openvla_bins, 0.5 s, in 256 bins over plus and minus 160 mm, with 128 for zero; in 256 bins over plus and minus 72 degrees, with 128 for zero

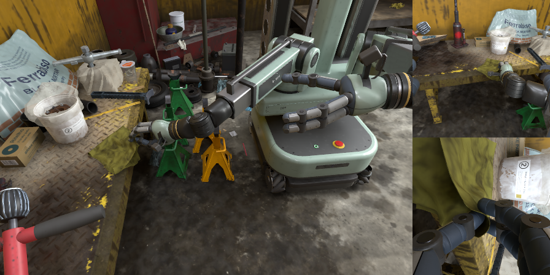R -234 2 810, -91 16 40, -38 -72 -58, 0, tips 0 -5 146, 12 4 147, -12 6 148. L 158 -74 460, -96 2 29, 20 -67 71, 126, tips 0 75 145, 12 -74 147, -12 -74 147. Camera 1024, -4 -73 -68

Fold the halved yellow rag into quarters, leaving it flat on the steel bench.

127 126 125 128 130 128 0 128 128 128 128 128 128 128 128 128 128 128 128 128 128 128 255 128 128 128 128 128 128 128 128 128
